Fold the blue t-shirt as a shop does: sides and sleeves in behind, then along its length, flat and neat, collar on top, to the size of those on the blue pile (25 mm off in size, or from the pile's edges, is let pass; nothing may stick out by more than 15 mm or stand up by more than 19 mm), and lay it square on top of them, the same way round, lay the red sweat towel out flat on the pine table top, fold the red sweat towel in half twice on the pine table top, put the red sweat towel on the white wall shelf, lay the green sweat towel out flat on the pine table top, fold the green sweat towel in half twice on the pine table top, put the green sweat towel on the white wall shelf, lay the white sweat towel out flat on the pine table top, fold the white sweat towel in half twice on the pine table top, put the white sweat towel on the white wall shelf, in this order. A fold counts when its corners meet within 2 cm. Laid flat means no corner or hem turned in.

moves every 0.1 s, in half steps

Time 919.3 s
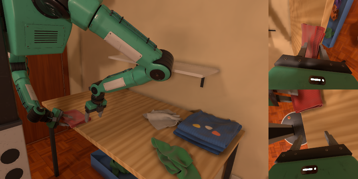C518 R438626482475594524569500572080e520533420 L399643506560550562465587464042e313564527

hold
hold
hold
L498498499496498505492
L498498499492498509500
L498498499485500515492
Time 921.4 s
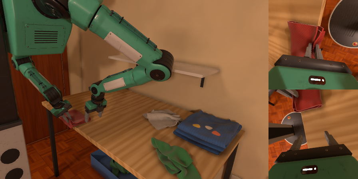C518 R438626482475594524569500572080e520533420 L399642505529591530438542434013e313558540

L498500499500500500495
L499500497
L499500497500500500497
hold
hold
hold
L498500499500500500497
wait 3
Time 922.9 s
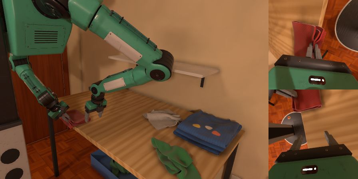C518 R438626482475594524569500572080e520533420 L398642505540581543444559441007e311560536

L499500497523500477500
L499498497525500478500
L499498497526500476500
L499498497524500475500
L499498497523500477500
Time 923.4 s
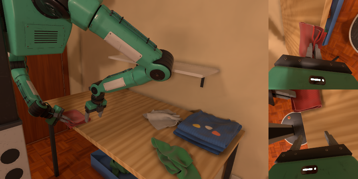C518 R438626482475594524569500572080e520533420 L398642505555560558459580456007e310562529

L498498499525500478497
L501498498526502476500
L499498497524500475500e518516479
L499498497523500477500
L498498499525500478500
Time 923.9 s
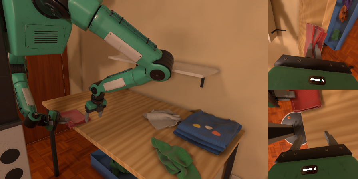C518 R438626482475594524569500572080e520533420 L398642505565533568478595476007e313567523

L497500497525500478500
L497500497523500477500
L499500497523500477500
L501500498519500482500
L498500499514500489500
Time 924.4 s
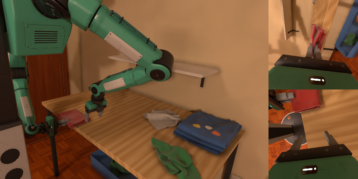C518 R438626482475594524569500572080e520533420 L398642504569506572496600495007e320571514

L498498499508500492500
hold
hold
hold
L497500501500500500521
hold
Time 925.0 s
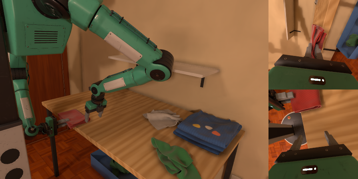C518 R438626482475594524569500572080e520533420 L397642504569504572498600497022e321572513

hold
L501498498
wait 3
L498500499
hold
hold
L494498493
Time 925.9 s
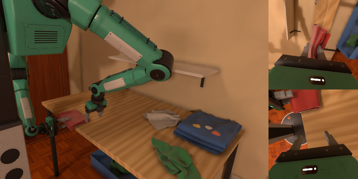C518 R438626482475594524569500572080e520533420 L398642504569504572498600497028e321572513

L487500485
L481500479
L476500474
L473502473
L473502473
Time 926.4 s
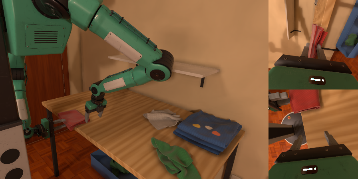C518 R438626482475594524569500572080e520533420 L392643499569504572498600497028e319572510

L479500478
L486500483
L491500490
hold
hold
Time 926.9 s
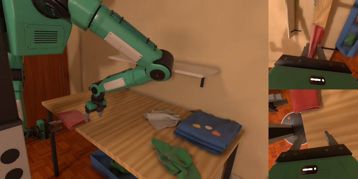C518 R438626482475594524569500572080e520533420 L389643495569504572498600497028e317572507

hold
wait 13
L495506507500500500538
L492512514
L491514516
L492514514
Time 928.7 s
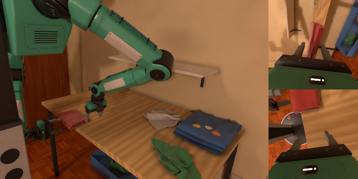C518 R438626482475594524569500572080e520533420 L388645498569504572498600497066e318572508

L494508508
hold
L498500499
hold
hold
L504500500
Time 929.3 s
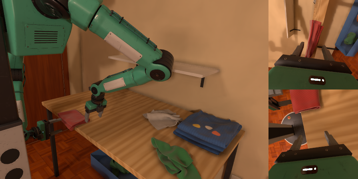C518 R438626482475594524569500572080e520533420 L387647499569504572498600497066e318572508

L511500500
L518498504
L523496508
L524496510e518502510
L523498512e517502512
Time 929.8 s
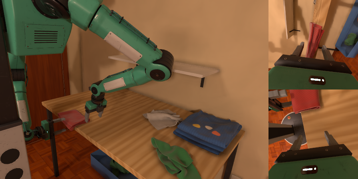C518 R438626482475594524569500572080e520533420 L393646501569504572498600497066e321572509

L523498517
L521496518
L514492513
L508488506
L502480501
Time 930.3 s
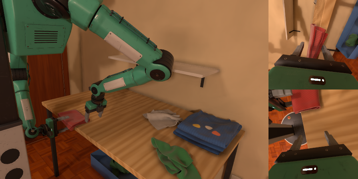C518 R438626482475594524569500572080e520533420 L398644504569504572498600497066e322572512

L497474497
L491474492
L488478488
L490482489
L492486492
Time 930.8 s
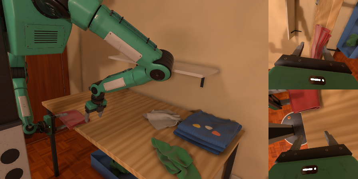C518 R438626482475594524569500572080e520533420 L396638502569504572498600497066e318571514

hold
hold
hold
L499502497502500501492
L500506500
L502510501
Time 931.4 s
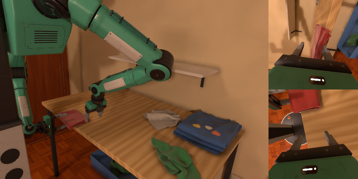C518 R438626482475594524569500572080e520533420 L396639502569503572497600498066e318571514

L505512504
L506512507
L508510508500500500492
L508506508
L506504507498500499492
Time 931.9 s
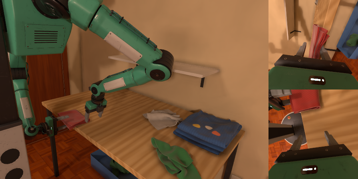C518 R438626482475594524569500572080e520533420 L398642504569503572497600498042e320571513

hold
L500500500500500500492
hold
hold
hold
hold
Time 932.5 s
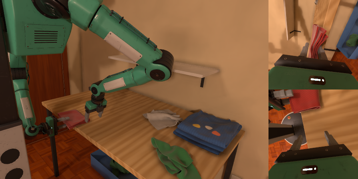C518 R438626482475594524569500572080e520533420 L398642504569504572497600497034e321572513

R494500499500506504492
R489500500499514508500 L498498499501500498503
R487500501497522512492
R481502503497528516500 L498498499500500500495
R480504502498530519492e489520476
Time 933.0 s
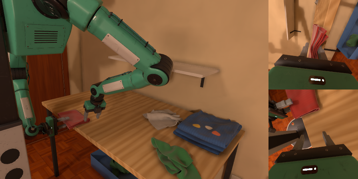C518 R435626482469591527581510558058e519536416 L398642504569503572498600497032e321572513

R480504502496530518500e489518476
R481504505496530518492
R480506502496530520500
R480506502498530519492
R480506502498530519500
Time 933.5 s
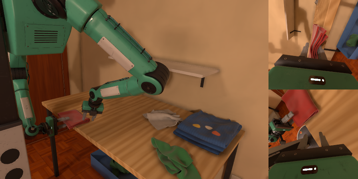C518 R430628484462586533590527533042e514543408 L398642505569503572498600497032e321571513

R480506502496530518492
R480508502496532518500
R479508504496530520500
R478508501495528522500
R477508503493526521500
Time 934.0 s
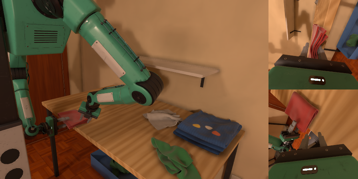C518 R424630485456581540589545506034e507550400 L398642504569503572498600497032e321571513

R478510501492526523500
R477510503491526525503
R478512501491526525500
R476512500492526523496
R476514500490526522500
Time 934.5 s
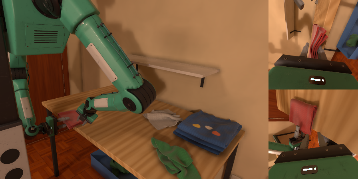C518 R418634485450574545575563480032e500555395 L398642505569503572498600497032e321571513

R476514500491526525500
R477514503492524523500
R476516500492524523500
R478516501492524523500
R480514500492520518500
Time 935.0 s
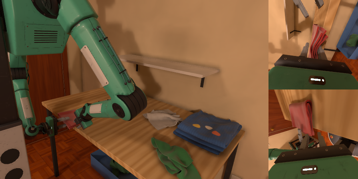C518 R412638486445566551553575460032e493560391 L398642505569503572498600497032e321571513

R487510501494514513500
R494504499499508508500
R498500499
hold
hold
R496500498 L494500493
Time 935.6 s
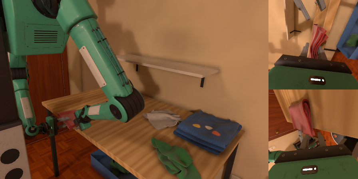C518 R411639487445564553547577456032e490561390 L398642505569503572498600497032e321571513

R495502502 L490500489
R495502507 L486498483
R494502508e499504513 L481498479
R492504508e497506512 L479500478
R492504509e493506512 L479502478
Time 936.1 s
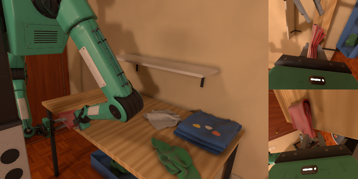C518 R410640488445564553547577456032e490563392 L394642500569503572498600497032e319572511

R490504513e490508513 L480504480
R487502514e490508513 L479506482
R489502510e491508511 L482506486
R492500508e492504508 L488504488
R496500505e496502505 L494502493
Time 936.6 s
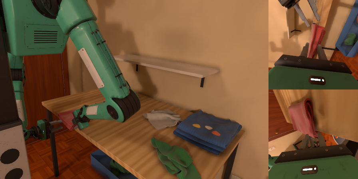C518 R407641492445564553547577456032e487564395 L389644496569503572498600497032e318572507

Re497502501
L498500499
hold
hold
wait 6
R492498503
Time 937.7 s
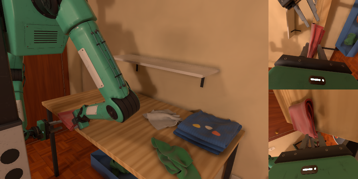C518 R407641492445564553547577456032e487564395 L389644496569503572498600497032e318572507

R485498509
R482496512
R484496513
hold
hold
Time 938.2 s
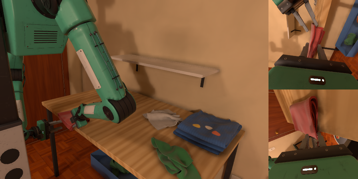C518 R404641495445564553547577456032e484566397 L389644496569503572498600497032e318572507

hold
R498498499
R498498499500500500492
hold
R498500499500500500492
hold
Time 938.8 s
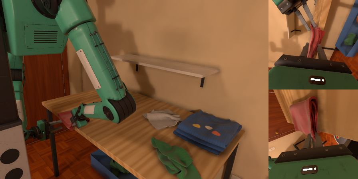C518 R404641495445564553547577456016e484566397 L389644496569503572498600497032e318572507

R498498499501500498493
hold
R499498497500500500497
hold
R501500498500500500497
